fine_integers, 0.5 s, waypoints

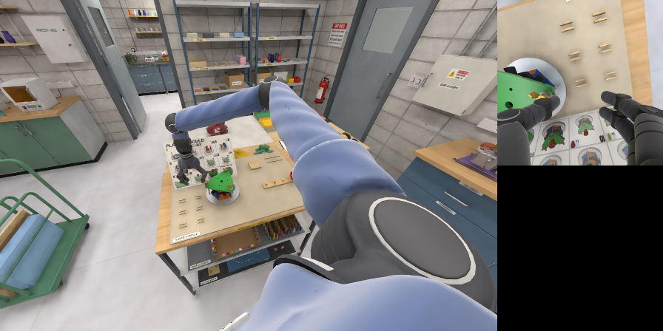R 826 -270 1009, 0 0 -100, 66 75 0, 69, tips 0 -46 175, 15 46 176, -15 45 177. Base. Camera 122 -62 1697, 57 -50 -65, -66 -75 0
82637,-27005,100932,-11099,-29357,58,6942,0,-4642,17546,1517,4553,17633,-1517,4547,17693,0,0,0

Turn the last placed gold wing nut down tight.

81859,-30860,100915,-11130,-29403,53,6836,0,-4574,17546,1517,4587,17637,-1517,4458,17643,11,-23,2
